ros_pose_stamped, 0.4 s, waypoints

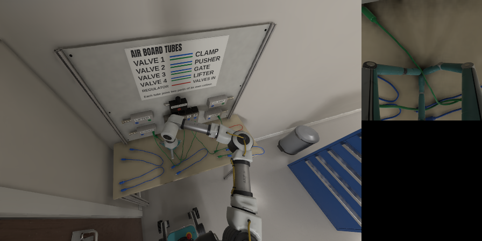R 598 -73 -15, 5 0 -100, -62 -78 -3, 6, tips 0 -9 167, 9 5 167, -8 4 168. Base. Head -16 53. Camera 217 -27 866, 57 -17 -80, -28 -96 0
pose: {position: {x: 0.5977, y: -0.0731, z: -0.0154}, orientation: {x: -0.944, y: 0.328, z: -0.024, w: 0.007}}
gripper: {position: 0.0061}
thumb: {thumb_x: 0.0000, thumb_y: -0.0091, thumb_z: 0.1675}
index: {index_x: 0.0090, index_y: 0.0053, index_z: 0.1675}
middle: {middle_x: -0.0078, middle_y: 0.0042, middle_z: 0.1678}
base: {forward: 0.0000, left: 0.0000, turn_left: 0.000}
head: {pan: -0.287, tilt: 0.930}

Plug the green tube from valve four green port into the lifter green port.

pose: {position: {x: 0.5973, y: -0.0735, z: -0.0151}, orientation: {x: -0.944, y: 0.330, z: -0.026, w: 0.010}}
gripper: {position: 0.0000}
thumb: {thumb_x: 0.0000, thumb_y: -0.0012, thumb_z: 0.1672}
index: {index_x: 0.0082, index_y: 0.0047, index_z: 0.1674}
middle: {middle_x: -0.0018, middle_y: 0.0010, middle_z: 0.1680}
base: {forward: -0.0004, left: 0.0001, turn_left: 0.000}
head: {pan: -0.288, tilt: 0.931}
